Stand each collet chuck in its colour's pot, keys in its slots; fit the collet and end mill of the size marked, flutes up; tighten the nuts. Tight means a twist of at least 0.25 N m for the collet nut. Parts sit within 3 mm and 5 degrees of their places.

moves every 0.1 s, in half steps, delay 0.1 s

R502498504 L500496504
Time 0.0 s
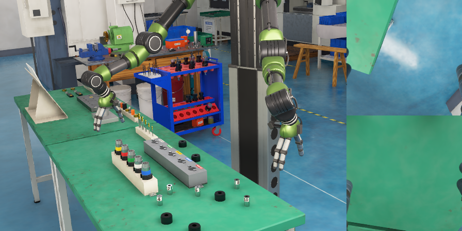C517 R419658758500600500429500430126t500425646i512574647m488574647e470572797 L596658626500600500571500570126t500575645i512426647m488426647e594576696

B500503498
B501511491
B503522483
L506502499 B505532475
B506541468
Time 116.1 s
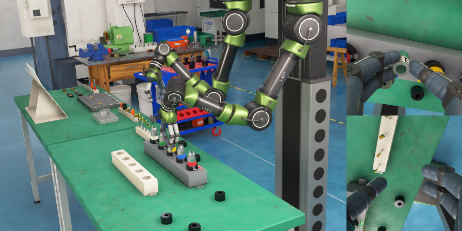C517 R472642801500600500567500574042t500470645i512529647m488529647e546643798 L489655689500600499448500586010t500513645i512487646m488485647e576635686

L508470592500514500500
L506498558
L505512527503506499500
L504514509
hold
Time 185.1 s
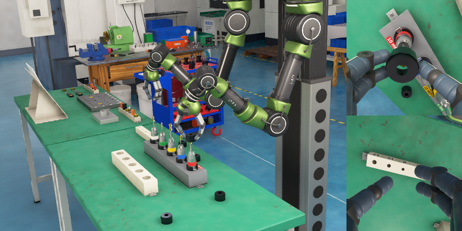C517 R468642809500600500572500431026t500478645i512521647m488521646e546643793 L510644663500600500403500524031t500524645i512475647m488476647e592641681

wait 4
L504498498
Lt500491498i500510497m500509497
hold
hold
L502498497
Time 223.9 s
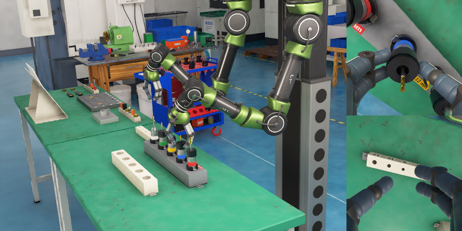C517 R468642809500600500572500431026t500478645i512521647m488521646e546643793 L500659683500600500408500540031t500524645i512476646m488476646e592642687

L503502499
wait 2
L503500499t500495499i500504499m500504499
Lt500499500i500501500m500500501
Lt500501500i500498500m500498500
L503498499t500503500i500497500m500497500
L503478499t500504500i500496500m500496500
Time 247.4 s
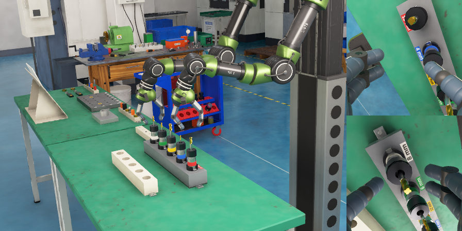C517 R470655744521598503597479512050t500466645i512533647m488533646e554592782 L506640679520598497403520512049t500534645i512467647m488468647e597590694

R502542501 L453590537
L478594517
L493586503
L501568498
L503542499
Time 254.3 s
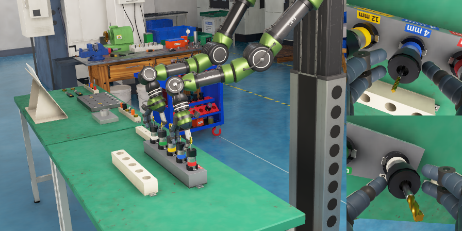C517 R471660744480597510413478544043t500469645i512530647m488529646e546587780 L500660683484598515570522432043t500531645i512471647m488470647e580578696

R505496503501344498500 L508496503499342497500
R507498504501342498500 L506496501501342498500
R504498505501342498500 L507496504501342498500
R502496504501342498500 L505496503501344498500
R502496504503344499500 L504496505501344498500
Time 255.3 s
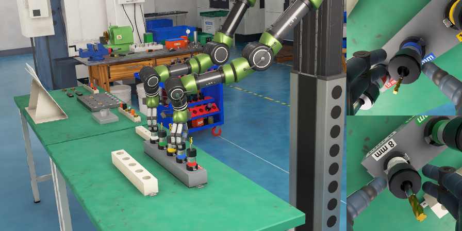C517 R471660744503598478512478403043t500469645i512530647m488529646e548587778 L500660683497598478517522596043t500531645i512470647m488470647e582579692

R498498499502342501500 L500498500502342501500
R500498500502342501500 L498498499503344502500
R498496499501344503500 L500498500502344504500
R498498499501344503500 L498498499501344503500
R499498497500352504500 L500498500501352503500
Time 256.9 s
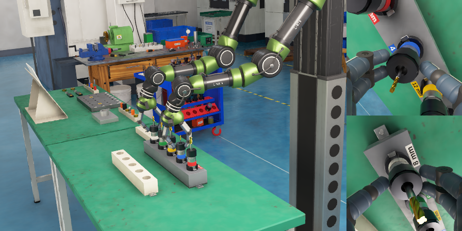C517 R470660744520598502597480512036t500473645i512525647m488526646e554591782 L499660683520598496404521517035t500527646i512475647m488475647e590585695

R503498499500508500500t500501500i500499500m500501500 L503498499500508500500t500496499i500503499m500504499
R502498501500548500500t500507499i500496499m500497499 L503500502500548500500t500492497i500507498m500508497
R502498504500594500500t500512497i500493498m500494498 L505500503498594499500t500487495i500511497m500512496
R504498505500630500500t500514496i500490497m500490497 L505500503500630500500t500486495
R504498505500648500500t500512496 L507498504500648500500i500510497
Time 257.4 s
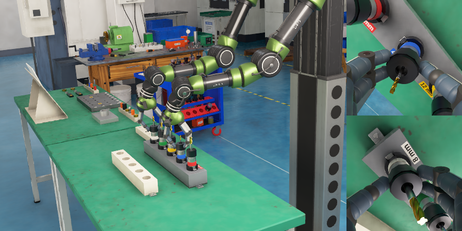C517 R470660744520598494594479474032t500475645i512523647m488525646e553591781 L499660683518598488418522552032t500525645i512476647m488476647e588585694

R507498504502654501500t500513496i500490497m500489497 L507498504503656499500m500511497
R507498504502658501500 L508498503503658499500
R508498503503658499500t500512497 L508498503503658499500
R506498501501658498500 L509498501503658499500
R506498501501658498500 L508496498501658498500
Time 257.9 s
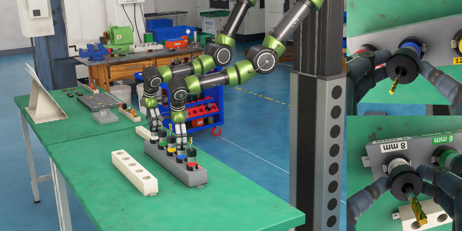C517 R471660744504598479522478405032t500475645i512523646m488525646e549588778 L500660683498598478507522597032t500525645i512476646m488476647e583580693

R506498501501658498500 L508496498501658498500
R507498500501656498500 L507496497499658497500
R506498499501656498500 L508498495499658497500
R506498499501656498500 L506496494499658497500
R506496499501658498500t500511497i500491497m500491497 L506496494499658497500
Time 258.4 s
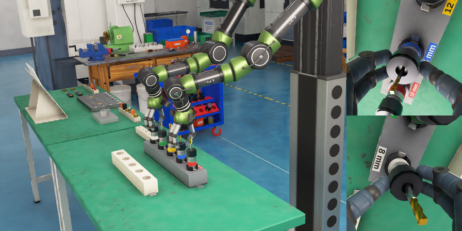C517 R471661744483598486426478436032t500475645i512523646m488524646e544585777 L500660683479598492589522539032t500526645i512477646m488477647e578576693

R504496498499658497500t500512496i500490497m500490497 L503496495497658498500
R504498498498658499500 L501496494497658498500
R502498497498658499500 L501496494496658500500
R502496497498658499500t500512497 L499496494496658500500
R501496498498658499500 L499496494497658501500
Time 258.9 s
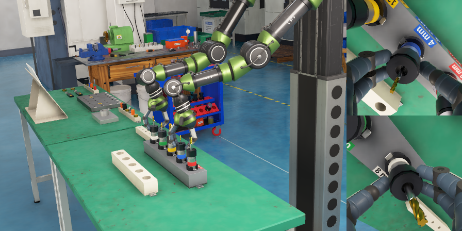C517 R471661743480598509409478535032t500475645i512523646m488524646e544585779 L500660682483598514576522439032t500526645i512477646m488477647e579577695

R501496498497660501500 L498496496497658501500
R499498497497660501500 L498496496497658501500
R498498499496660502500 L497496498496658502500
R498498499498658503500 L497496501496658502500
R497498501498658503500 L497496501498658503500
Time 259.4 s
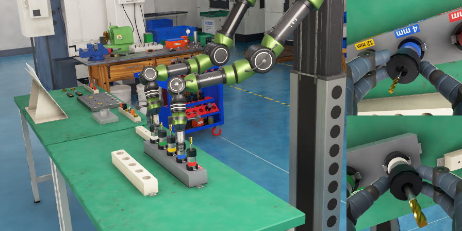C517 R471660743499598522489478597032t500475645i512523646m488524646e549589782 L500660682505598521482522404032t500525645i512477646m488477647e585582697

R499498502498658503500 L497496501498658503500
R498498503498650503500 L499498502500650504500
R499498502500610504500 L499496502500610504500
R500498500500564504500 L500496500
hold
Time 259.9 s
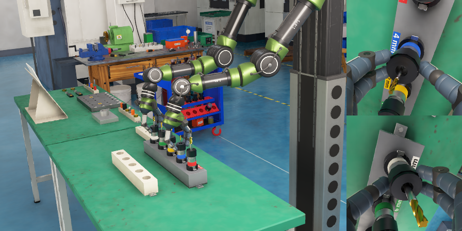C517 R470661743515598514568479570032t500475645i512522646m488524646e553591783 L499660683519598510414521453032t500525645i512477646m488477647e589585696

L501496498501510503500
hold
hold
hold
R502496501502498501500t500510497i500493498m500493498 L503496499500500500500t500490498i500508498m500508498
R502494501502490501500t500503499i500498499m500498499 L503494499500492500500t500497499i500503499m500503499
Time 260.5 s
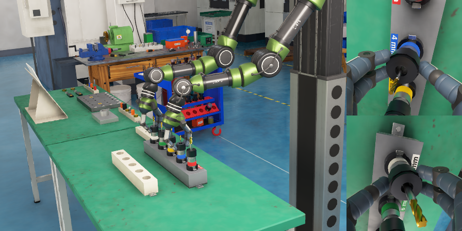C517 R470661743515598513571480567032t500475645i512522646m488524646e553591783 L499660683518598509412520457032t500525645i512476646m488476647e590585696

R504494500502450501500t500499500i500501500m500501500 L504494498500452500500t500501500i500499500m500499500
R506496499502404501500t500498500i500502500m500502500 L505494496500404500500t500502500i500498500m500498500
R507496497502368501500t500497500i500503500m500504500 L507496497500368500500t500503500i500497500m500497500
R507498497499352502500t500498500i500503500m500504500 L507498497500352500500t500504500i500496500m500497500
R506498499497346501500 L507500497497346501500
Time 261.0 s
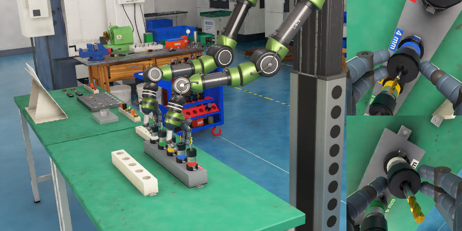C517 R471660743506598521530478593039t500471645i512525647m488527646e551590783 L500660682512598518444522420038t500529645i512474647m488473647e587584697

R506496499497344501500 L507498497497344501500m500497500
R506496499498342499500i500501500 L507496497497342501500
R507498500498342499500i500503500 L508498498498342499500i500499500
R506498501499342497500 L507498500498342499500
R506498501499344497500 L509498501499342497500
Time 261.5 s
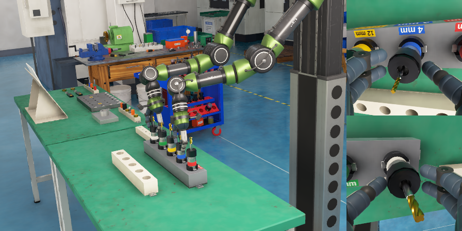C517 R471660744484598515432478570042t500470645i512528647m488529646e546587781 L500660683490598519544522413043t500531645i512471647m488470647e581579696

R506496501499344497500m500501500 L508496503499344497500
R505496503501344498500t500499500 L508496503501344498500
R507496504501344498500 L506496501501344498500
R504496505501342498500 L506496501501342498500
R504496505501342498500 L505496503501342498500
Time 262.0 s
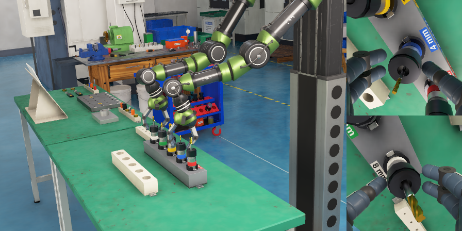C517 R471660744479597493406478473044t500469645i512530647m488530646e544585778 L500660683478598500598522499044t500531645i512470647m488470647e577575694

R502498504503342499500 L507498504501342498500
R502498504503342499500 L504498505501344498500
R501498503504342500500 L502496504503344499500
R501496503504342500500 L501496503502342501500
R501498503504342500500 L501498503502342501500
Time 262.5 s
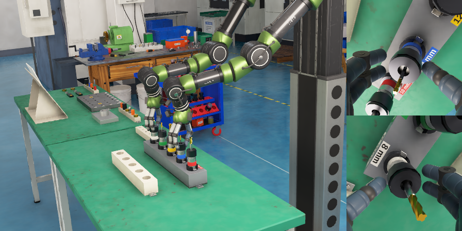C517 R470660744496597478481478404044t500469645i512530647m488530646e547586778 L500660683490598481547522586044t500531645i512470647m488470647e580578692

R499498502502344501500 L501498503502342501500
R499498502502344501500 L501498503503342502500
R500498500501344503500 L499498502503342502500
R498498499501342503500 L500498500502344504500
R499498497501342503500 L498498499501344503500
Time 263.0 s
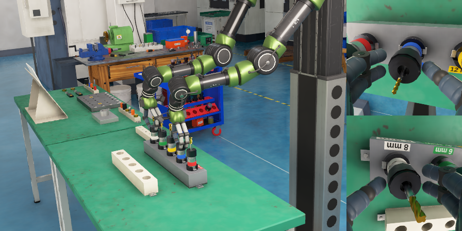C517 R471660744517597486576478439044t500469645i512530647m488530646e552590780 L500660683512598482445522581044t500531645i512470647m488470647e587583693

R499498497501350503500 L498498499501352503500
R498496499500392504500 L497498501501392503500
R497498501500438504500 L499498502501438503500
hold
hold
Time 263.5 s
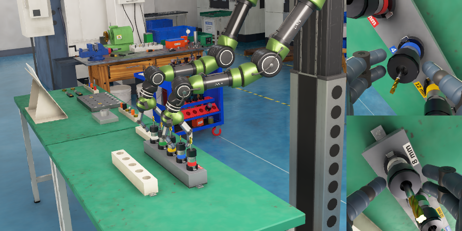C517 R470660744521598502597479511044t500469645i512530647m488530646e553591782 L499660683521598496404521519044t500531645i512470647m488470647e589585695

hold
hold
Rt500503500i500496500m500496500 L503500499t500496500i500504500m500505500
R504500500t500504500i500495500 L503502499t500495500i500505500m500506500
Rt500504500i500495500m500496500 Li500505500
Rt500504500i500495500m500496500 Lt500496500i500505500m500506500
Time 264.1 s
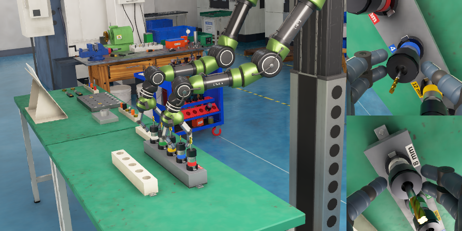C517 R470660744521598503597479513038t500472645i512526647m488527646e554591782 L499660683521598496404521517037t500528645i512474647m488474647e589585695

Rt500504500i500495500m500496500 L503500499t500501500i500502500m500501499
R503498499500508500500t500499500i500499500m500496500 L503500499499508502500t500496499i500503499m500505498
R503500502500548500500t500503499i500498499m500499499 L503500502500548500500t500491497i500507498m500508497
R503500502500596500500t500508498i500494498m500495499 L505500503500594500500t500486496i500510497m500511497
R502500504500632500500t500514496i500491497m500492498 L504500505500630500500
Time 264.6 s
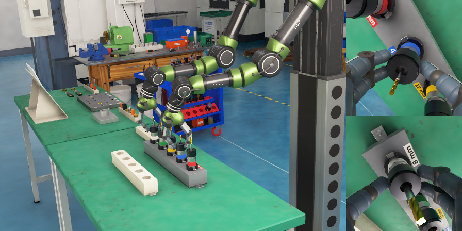C517 R470660744521598498597479492034t500473645i512523646m488524646e553591782 L499660683520598492409521536033t500526645i512476646m488476646e589585694

R504498505500648500500 L506498506500648500500
R506498506502654501500i500490498m500491498 L507498504502656501500
R507498504502658501500 L508498503503658499500
R507498504503658499500 L509498501503658499500
R508498503503658499500 L509498501501658498500
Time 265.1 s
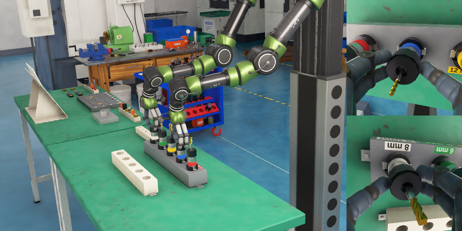C517 R471661744509598480542478412032t500474645i512523647m488524646e550589779 L500661683502598478486522596033t500526645i512476646m488476646e584581693

R506498501503658499500 L510498499501658498500
R507498500501658498500 L508498498501658498500
R507498500501658498500 L508498495499658497500
R507498500501656498500 L508498495499658497500
R506498499501656498500 L507498493499658497500
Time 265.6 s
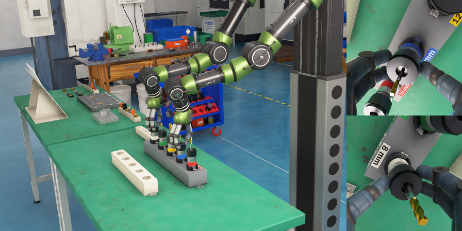C517 R471661744486597482441478422032t500474645i512523647m488524646e545585777 L500661683482597488579522558033t500526645i512477646m488476646e578576693

R506498499501656498500 L505498492498658496500
R504498498499658497500 L505498492497658498500
R504498498499658497500 L503498492497658498500
R502498497499658497500 L501498491496658500500
R502498497498658499500 L500498493496658500500
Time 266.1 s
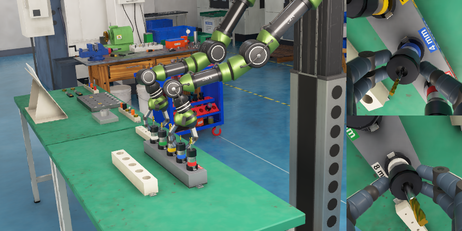C517 R471661743479598504404478515032t500474645i512523647m488524646e544585779 L500661683481598510588522457033t500526645i512477646m488476646e578576695

R502498497498658499500 L499498494497658501500
R501498498497660501500 L497498493497658501500
R501498498497660501500 L496498495497658501500
R498498499497660501500 L495498497496660502500
R498498499497658501500 L497498498498658503500
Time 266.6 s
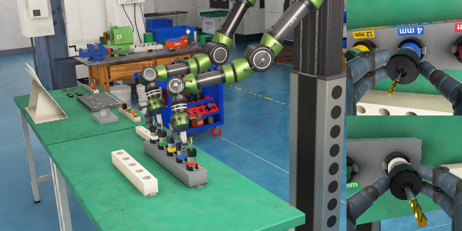C517 R471661743494598521469478593032t500474645i512523647m488524646e548588782 L500661682500598522503522403033t500526645i512477646m488476646e583581696

R497498501499658502500 L496498500498658503500
R497498501498658503500 L497498501498658503500
R497498501500650504500 L496498502498650503500
R499498502500610504500 L497498501498610503500
hold
